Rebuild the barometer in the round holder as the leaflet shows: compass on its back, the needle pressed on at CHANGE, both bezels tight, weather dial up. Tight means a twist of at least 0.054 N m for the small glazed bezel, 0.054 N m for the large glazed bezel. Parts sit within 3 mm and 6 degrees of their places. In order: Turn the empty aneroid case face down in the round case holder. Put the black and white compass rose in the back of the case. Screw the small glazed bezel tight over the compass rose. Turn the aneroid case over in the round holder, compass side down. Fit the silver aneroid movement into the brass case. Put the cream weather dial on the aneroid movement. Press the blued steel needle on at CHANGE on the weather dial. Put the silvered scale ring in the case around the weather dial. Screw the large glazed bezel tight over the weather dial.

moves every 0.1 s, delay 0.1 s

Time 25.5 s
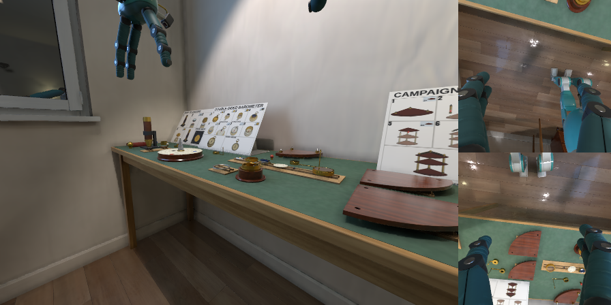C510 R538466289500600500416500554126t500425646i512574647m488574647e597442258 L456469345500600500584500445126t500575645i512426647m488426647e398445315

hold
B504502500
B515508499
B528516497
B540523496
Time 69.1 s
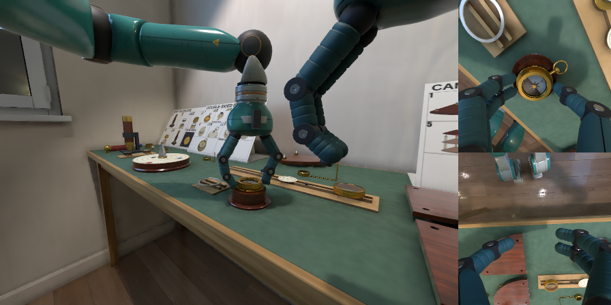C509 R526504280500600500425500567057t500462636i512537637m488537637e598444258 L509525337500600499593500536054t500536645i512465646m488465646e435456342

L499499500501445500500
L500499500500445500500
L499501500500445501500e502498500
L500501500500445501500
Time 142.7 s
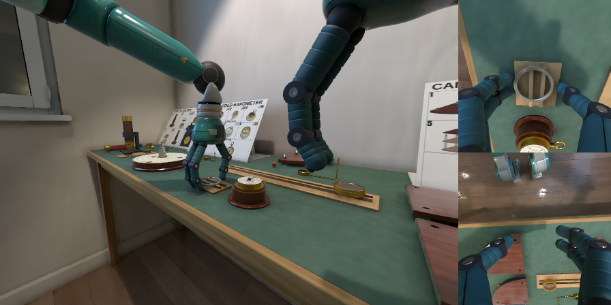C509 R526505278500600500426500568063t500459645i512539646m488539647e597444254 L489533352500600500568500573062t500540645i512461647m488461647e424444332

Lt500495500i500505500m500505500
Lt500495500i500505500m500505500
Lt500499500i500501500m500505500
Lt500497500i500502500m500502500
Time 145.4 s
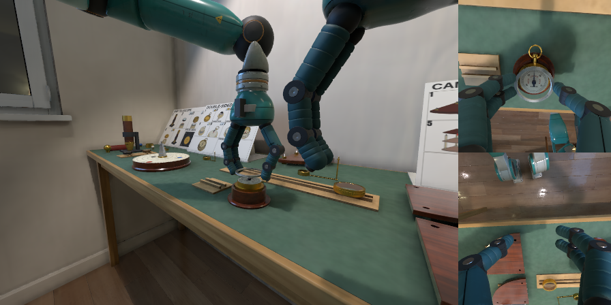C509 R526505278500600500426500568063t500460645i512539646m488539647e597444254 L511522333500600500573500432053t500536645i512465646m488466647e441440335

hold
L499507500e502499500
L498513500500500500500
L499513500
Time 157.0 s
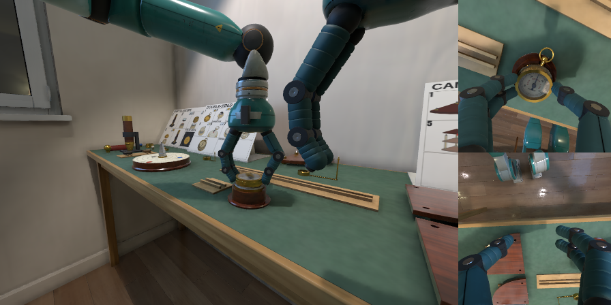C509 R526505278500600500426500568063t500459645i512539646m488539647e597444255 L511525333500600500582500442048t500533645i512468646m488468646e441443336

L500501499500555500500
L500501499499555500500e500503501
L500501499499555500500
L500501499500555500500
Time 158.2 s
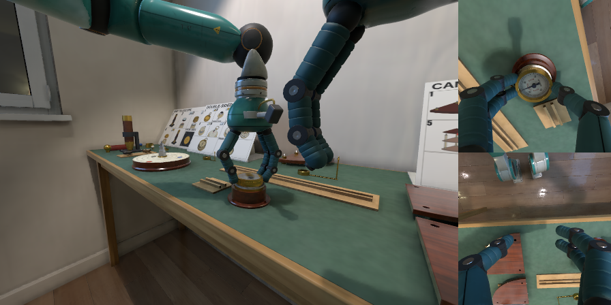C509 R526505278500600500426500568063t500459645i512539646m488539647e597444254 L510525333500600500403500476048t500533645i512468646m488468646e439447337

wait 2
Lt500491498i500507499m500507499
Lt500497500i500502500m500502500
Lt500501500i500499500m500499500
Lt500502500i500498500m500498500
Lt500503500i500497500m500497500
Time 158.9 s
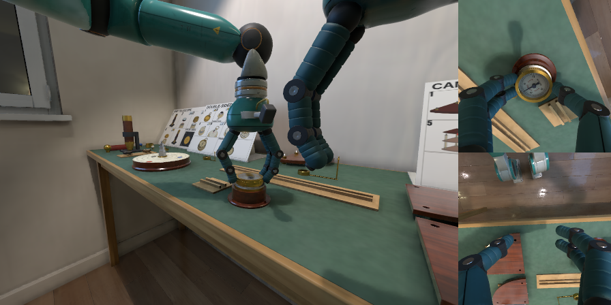C509 R526505278500600500426500568063t500460645i512539646m488539647e597444254 L510525333500600500402500481051t500534645i512466646m488467647e439447337

L500501500t500504500i500496500m500496500
Lt500504500i500496500m500495500
hold
Lt500502500m500498500
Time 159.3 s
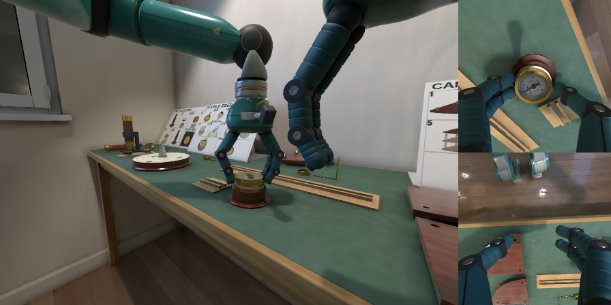C509 R526505278500600500426500568063t500460645i512539646m488539647e597444254 L510526333500600500402500480060t500539645i512462646m488462647e439448337

hold
L500500500500498500500e501496499
L500500500500489500500
L500499500500477500500
L500499500500462500500
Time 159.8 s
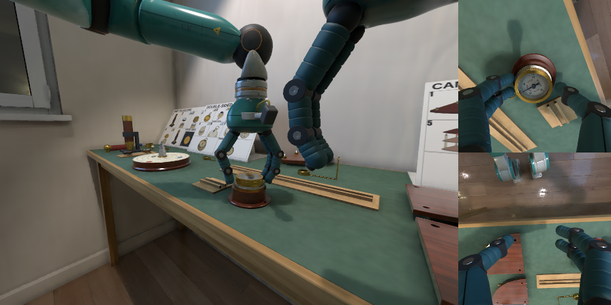C509 R526505278500600500426500568063t500459645i512539646m488539647e597444254 L510526333500600500405500469060t500539645i512462646m488462647e439446337

L501500500500451500500e502495499
L501500500500446500500
L501500500500445500500
L500500500500445500500
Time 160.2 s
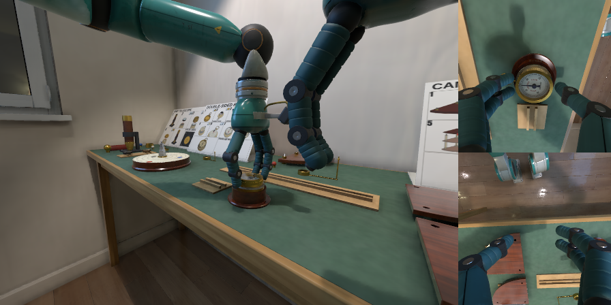C509 R526505278500600500426500568063t500460645i512539646m488539647e597444254 L511525333500600500449500414060t500539645i512462646m488462647e440445337

L500500500501445500500e501495499
L500500500501445500500
L501500500501445500500
L500500501500445500500e500497499
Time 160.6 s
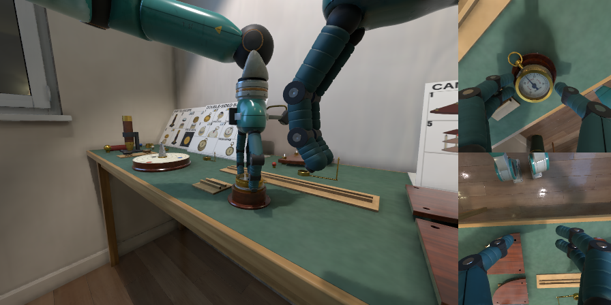C509 R526505278500600500427500568063t500460645i512539646m488539647e597444254 L511526333500600500527500404060t500539645i512462646m488462647e440444336

L500500501500445500500
L500500501500445500500e501493498
L500500500501445500500
L500500500501444500500
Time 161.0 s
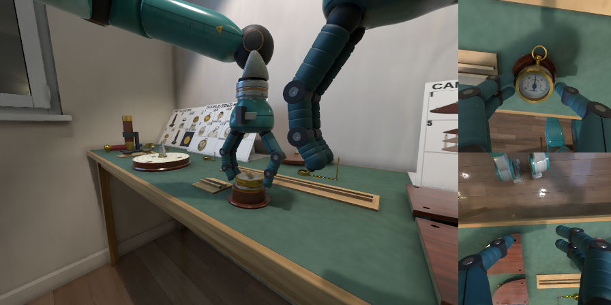C509 R526505278500600500426500568063t500460645i512539646m488539647e597444254 L511525333500600500589500454060t500539645i512462646m488462647e441442336

L500500500500445500500
L500500501500445500500e502494498
L500500501500445500500
L500500500501445500500
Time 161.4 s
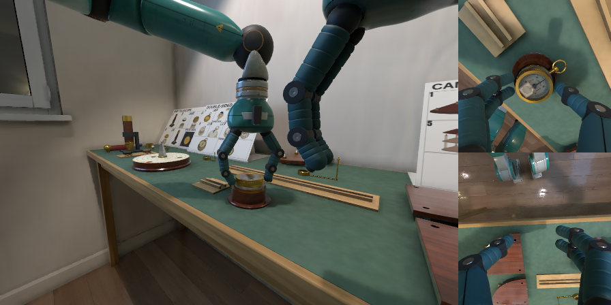C509 R526505278500600500426500568063t500460645i512539646m488539647e597444254 L511526333500600500594500534060t500539645i512462646m488462647e442440335

L499500500501445500500e502494498
L499500500500445500500
L500499500500445500500
L499500500500445500500
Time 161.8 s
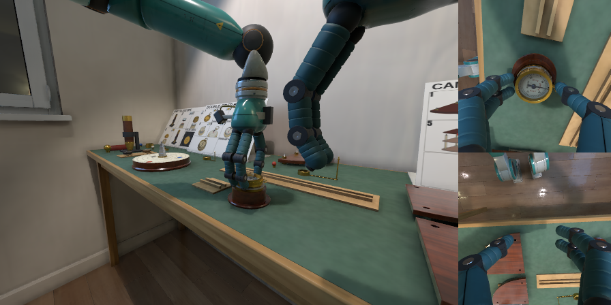C509 R526505278500600500427500568063t500460645i512539646m488539647e597444254 L510525333500600500540500592060t500539645i512462646m488462647e442438334

L499500500500445500500e501494498
L499500500500445500500
L500500500501445500500
L500501500501444500500e503493497
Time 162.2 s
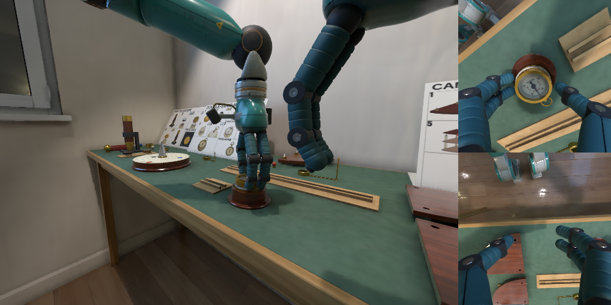C509 R526505278500600500427500568063t500460645i512539646m488539647e597444254 L510526333500600500460500592060t500539645i512462646m488462647e443437334

L500500500500446500500
L500499499500456500500
L500500499500469500500
L499501500500483500500
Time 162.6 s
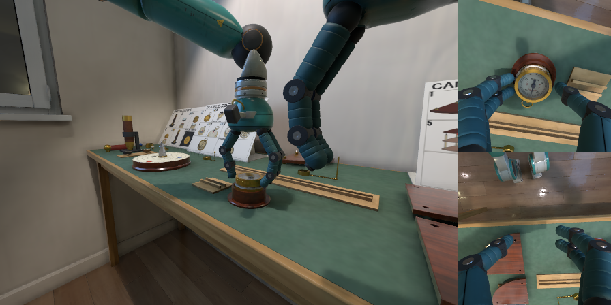C509 R526505278500600500426500568063t500460645i512539646m488539647e597444255 L510525333500600500410500544060t500539645i512462646m488462647e444434333

L500500500
hold
hold
Lt500496500i500504500m500504500
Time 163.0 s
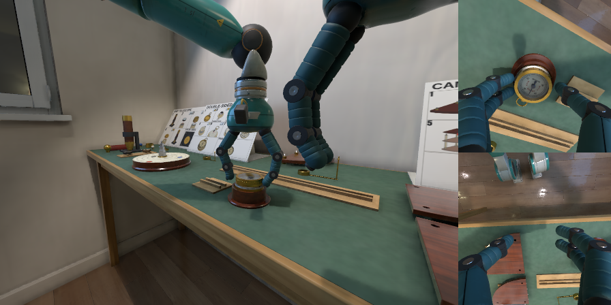C509 R526505278500600500426500568063t500460645i512539646m488539647e597444254 L510525333500600500406500535060t500539645i512462646m488462647e444434333

Lt500495500i500505500m500505500
Lt500495500m500505500
Lt500495500i500505500m500505500
Lt500495500i500505500m500505500
Lt500495500i500500501m500501500
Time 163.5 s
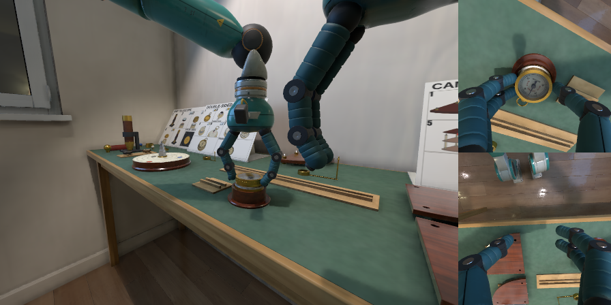C509 R526505278500600500426500568063t500460645i512539646m488539647e597444254 L510525333500600500406500535050t500534645i512467646m488467647e444434333

Lt500497500i500501500m500502500
Lt500493498i500505499m500505499
Lt500490497i500509498m500509498
Lt500490497
L500500500500502500500t500489497i500510498m500510498
L500500500500511500500t500489498
L500500501500523500500e500500500
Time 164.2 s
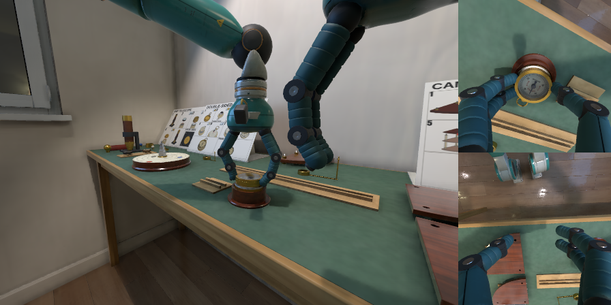C509 R526505278500600500426500568063t500459645i512539646m488539647e597444254 L510525333500600500408500538047t500532645i512468646m488468646e443434333

L500500501500538500500i500509499
L500500501500549500500
L500500500500554500500
L500501500500555500500e499505502
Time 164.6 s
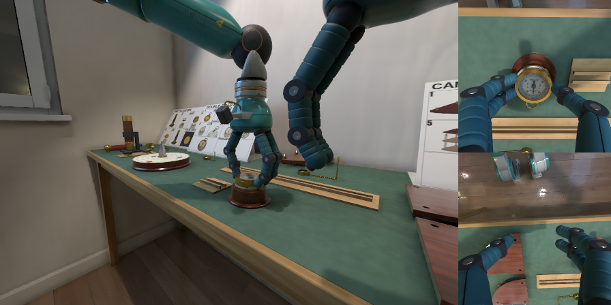C509 R526505278500600500426500568063t500460645i512539646m488539647e597444255 L510525333500600500445500584047t500532645i512468647m488468646e442437334

L500501500500555500500
L500500500500555500500
L500501500500555500500e499503501
L501501500500555500500
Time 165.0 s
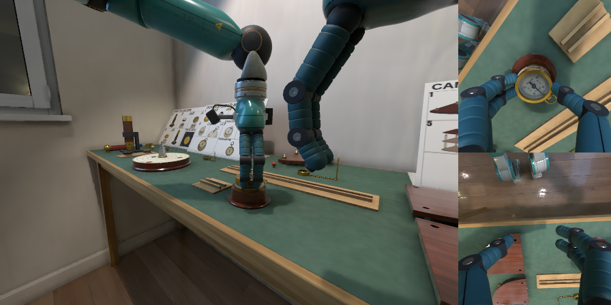C509 R526505278500600500426500568063t500459645i512539646m488539647e597444254 L510526334500600500523500597047t500532645i512468647m488468646e442439334

L501500500500555501500
L501501500499555501500
L501501500499555500500e500503501
L501500500500555499500
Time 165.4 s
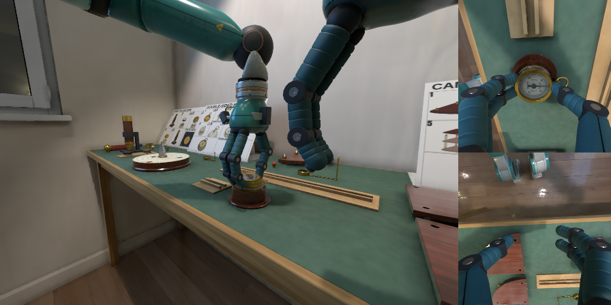C509 R526505278500600500426500568063t500459645i512539646m488539647e597444254 L511526333500600500587501550047t500532645i512468647m488468646e442441335

L501500500500556500500
L501501500500556500500
L500501499500555500500e499503501
L500501499500555500500
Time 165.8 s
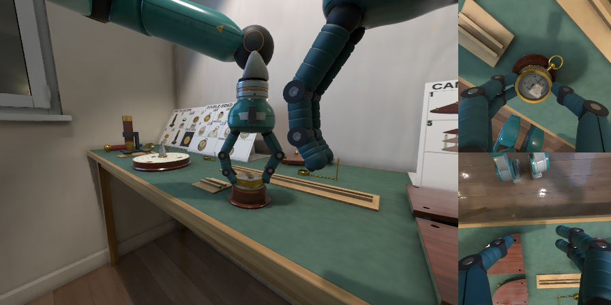C509 R526505278500600500426500568063t500460645i512539646m488539647e597444254 L511526333500600500595500470047t500532645i512468647m488468646e441442336

L500501499500555500500
L500501499499555500500e500504501
L500501499499555500500
L500501499500555500500
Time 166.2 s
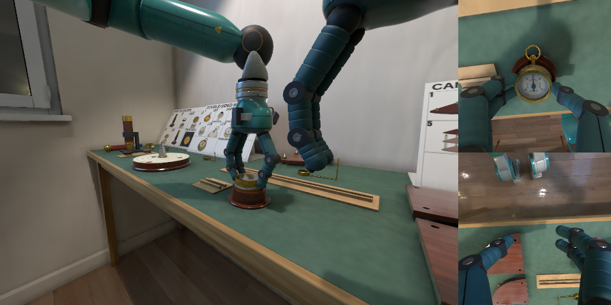C509 R526505278500600500426500568063t500460645i512539646m488539647e597444254 L511526333500600500543500410047t500532645i512468647m488468646e440444336

L500501500500555500500e498503501
L500501500500555500500
L500501500500556500500
L499501500500555500500e500502500
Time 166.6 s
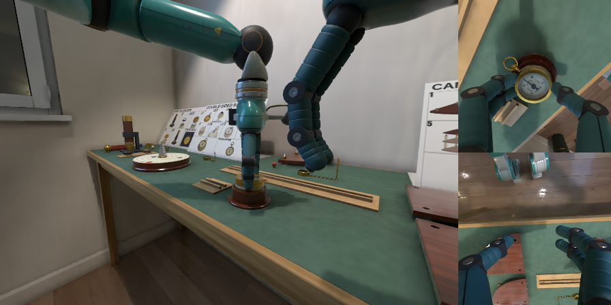C509 R526505278500600500426500568063t500460645i512539646m488539647e597444254 L511526333500600500464500407047t500532645i512468647m488468646e439446337

L500501500500555501500
L500501499500553501500
L500501500499544500500
L500501500499532500500e500500500
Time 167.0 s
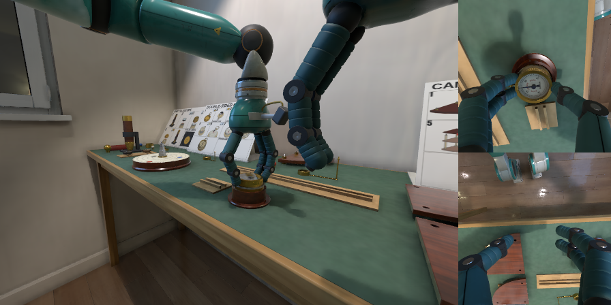C509 R526505278500600500426500568063t500460645i512539646m488539647e597444255 L510526333500600500409500460047t500532645i512468647m488468646e439447337

L500501500500518500500
hold
hold
hold
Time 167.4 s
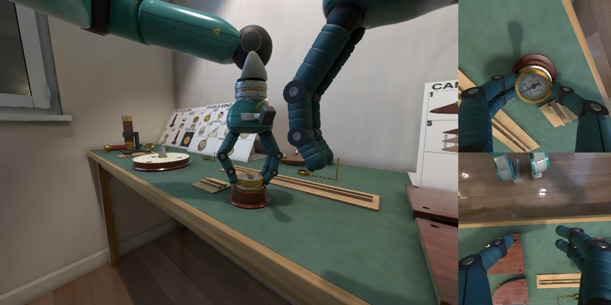C509 R526505278500600500426500568063t500459645i512539646m488539647e597444255 L510526333500600500402500481049t500533645i512468647m488467647e439447337

Lt500494499i500505499m500504500
Lt500501500i500501500m500501500
Lt500502500i500498500m500499500
Lt500503500i500497500m500497500
Lt500503500i500496500m500496500
Lt500505500i500495500m500494500
Lm500496500
hold
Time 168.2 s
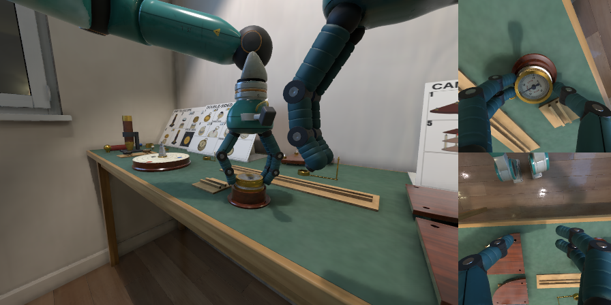C509 R526505278500600500426500568063t500459645i512539646m488539647e597444254 L510526333500600500402500481057t500537645i512463647m488463647e439447337

hold
hold
L500500500500494500500
L500499500500484500500
L500499500500470500500
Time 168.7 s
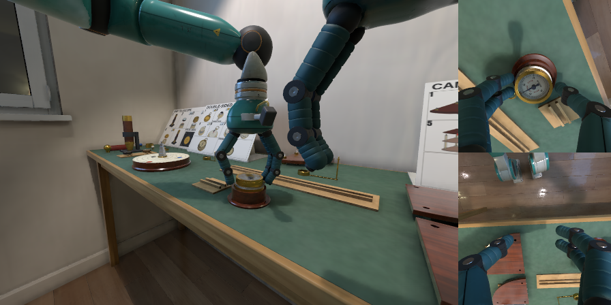C509 R526505278500600500426500568063t500460645i512539646m488539647e597444254 L510526333500600500403500474060t500539645i512462647m488462646e439447337

L500499500500457500500
L500500499500450500500e502496499
L501500499500447500500
L501500500500447500500
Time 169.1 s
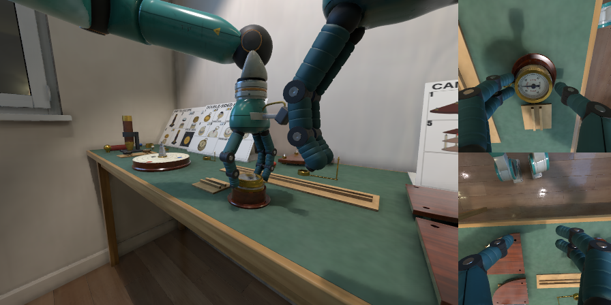C509 R526505278500600500426500568063t500460645i512539646m488539647e597444254 L510526333500600500438500422060t500539645i512462647m488462646e440446337

L500500500500447500500e502496499
L500500500501447500500
L501499500501447500500
L501500501500453500500e502496499
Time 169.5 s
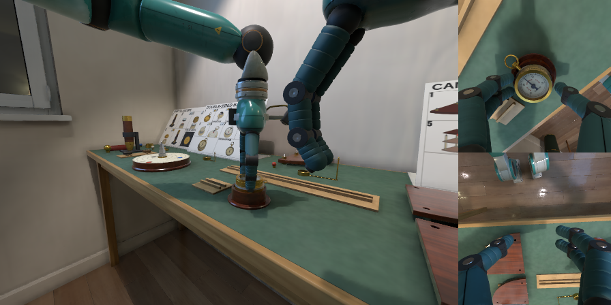C509 R526505278500600500427500568063t500460645i512539646m488539647e597444254 L511526333500600500511500401060t500539645i512462647m488462646e440445336

L500500501500463500500
L500500500500477500500
L500500500500490500500
hold
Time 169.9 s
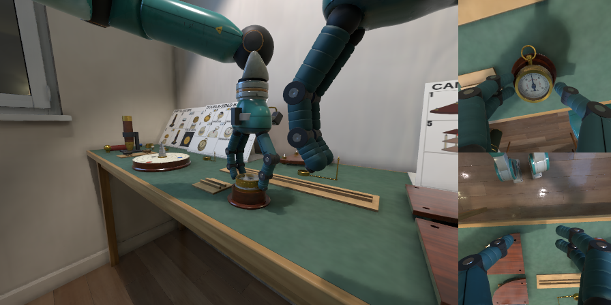C509 R526505278500600500426500568063t500460645i512539646m488539647e597444254 L511526333500600500555500417060t500539645i512462647m488462646e441444336

hold
L500500500500500500500t500496500i500504500m500504500
Lt500495500i500505500m500505500
Lt500495500i500505500m500505500
Lt500495500i500505500m500505500
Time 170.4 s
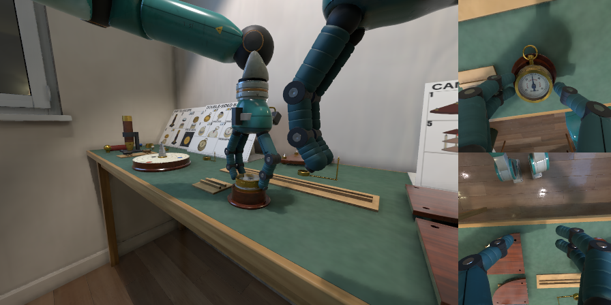C509 R526505278500600500426500568063t500460645i512539646m488539647e597444254 L511526333500600500556500417054t500536645i512465647m488465647e441444336

Lt500495500i500505500m500505500
Lt500499500i500501500m500505500
Lt500496499i500503499m500503499
Lt500490498i500507499m500506499
L500500500500502500500t500486497i500511498m500509498
L500500500500511500500i500510498m500510498
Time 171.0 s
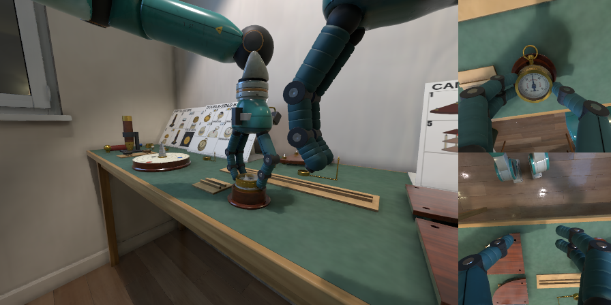C509 R526505278500600500426500568063t500459645i512539646m488539647e597444254 L511526333500600500555500416047t500532645i512468647m488468646e441444336

L500500500500522500500t500486497i500511498m500511498
L500500500500535500500e499500500
L500500500500546500500
L500500499500551500500
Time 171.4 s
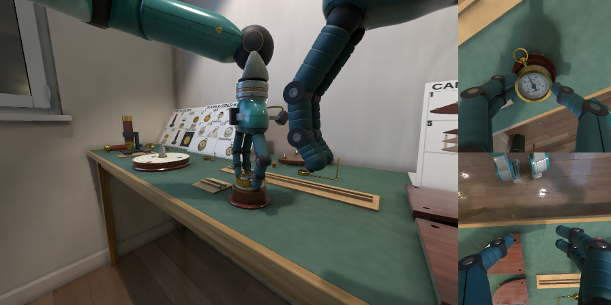C509 R526505278500600500426500568063t500460645i512539646m488539647e597444254 L511526333500600500509500400047t500532645i512468647m488468646e440445336

L499500499500552500500e497504501
L499500500500552500500
L500501500499550500500e499500500
L500500499499542500500
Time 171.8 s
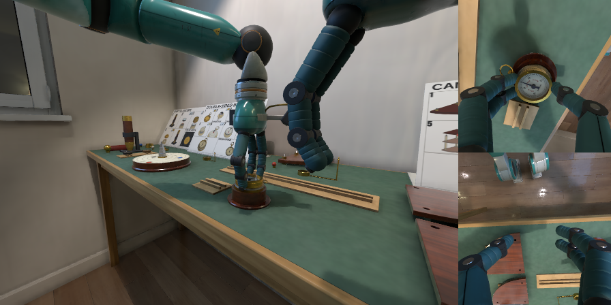C509 R526505278500600500427500568063t500460645i512539646m488539647e597444254 L510526333500600500438500421047t500532645i512468647m488468646e439446337

L500500499500531500500
L500500499500517500500
L499501501
hold
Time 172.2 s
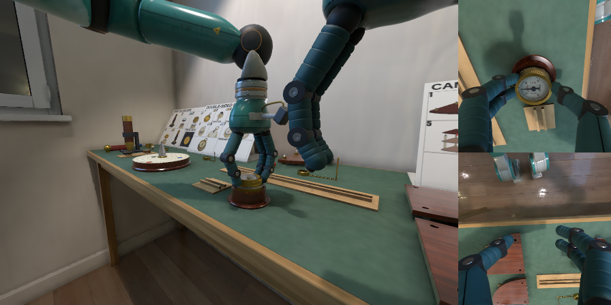C509 R526505278500600500426500568063t500460645i512539646m488539647e597444255 L510526333501600500419500441046t500532645i512470646m488467647e439446337

hold
L499501501500493501500
L499501501500486501500
L499501502500489500500
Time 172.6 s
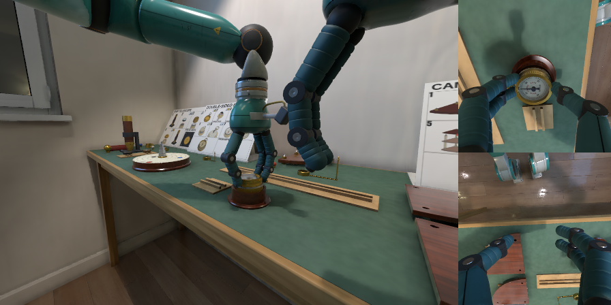C509 R526505278500600500426500568063t500460645i512539646m488539647e597444255 L511526333500600500425500434046t500532645i512470646m488467647e440446337

hold
L498501501
hold
Lt500490497i500505499m500510498
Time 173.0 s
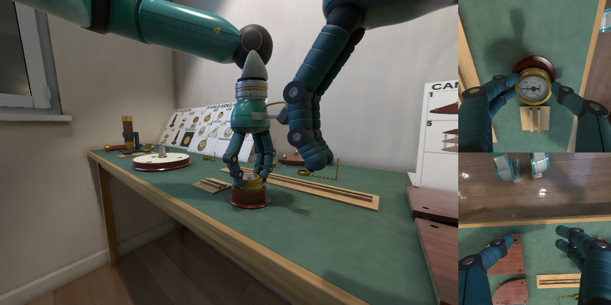C509 R526505278500600500426500568063t500460645i512539646m488539647e597444255 L511526333501600500427500432046t500532645i512471646m488467647e439446337

Lt500496500i500502500m500503500
Lt500501500i500499500m500499500
Lt500502500i500498500m500498500
Lt500503500i500497500m500497500
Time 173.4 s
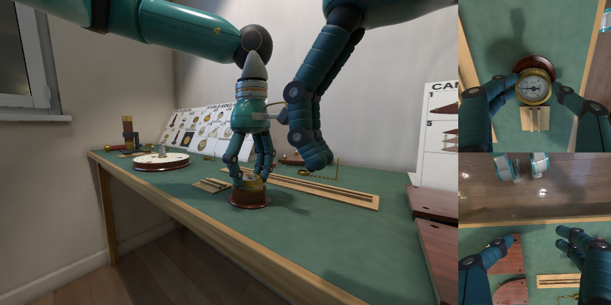C509 R526505278500600500426500568063t500460645i512539646m488539647e597444255 L511526333501600500427500432050t500533646i512469647m488465647e439446337

Lt500504500i500496500m500496500
Lt500512500i500487500m500489500
Lt500514500i500481500m500488500
Li500487500
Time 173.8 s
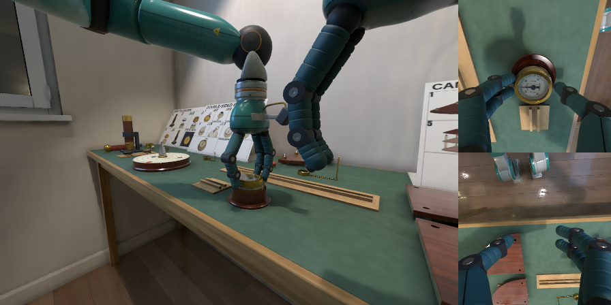C509 R526505278500600500426500568063t500460645i512539646m488539647e597444254 L510526333500600500428500431070t500544646i512457647m488456647e439446337

Li500495500
L500499500
L500494500
L500486500
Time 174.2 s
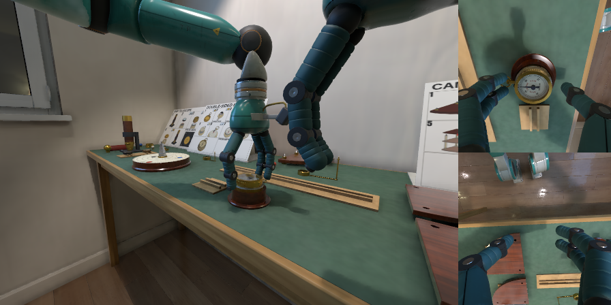C509 R526505278500600500426500568063t500460645i512539646m488539647e597444254 L510525333500600500428500431080t500549646i512452647m488452647e439446337

L501473500
L501461501
L500454500e496481492
L500453500
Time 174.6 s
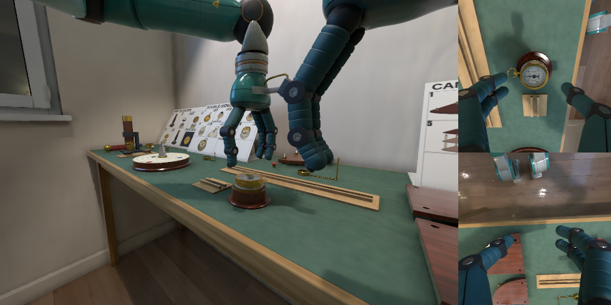C509 R526505278500600500426500568063t500460645i512539646m488539647e597444254 L510510333501600500428500431080t500549646i512452647m488452647e437440334

L500463500
L500476500
L500489500500500501500
hold
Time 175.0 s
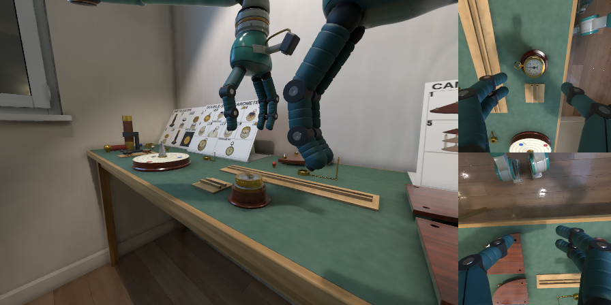C509 R526505278500600500426500568063t500459645i512539646m488539647e597444255 L510498333500600500428500431080t500549646i512452647m488452647e436437333

hold
hold
hold
hold
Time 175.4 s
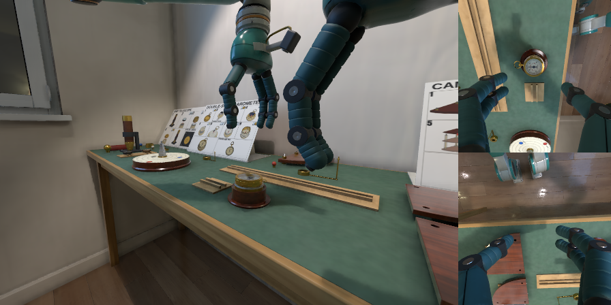C509 R526505278500600500426500568063t500460645i512539646m488539647e597444254 L510498333500600500428500431080t500549646i512452647m488452647e436437333

hold
hold
hold
hold
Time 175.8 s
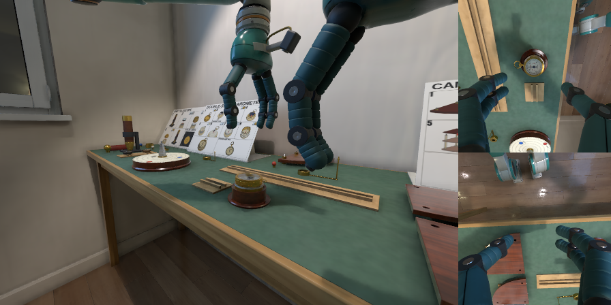C509 R526505278500600500426500568063t500460645i512539646m488539647e597444254 L510498333500600500428500431080t500549646i512452647m488452647e436437333

done
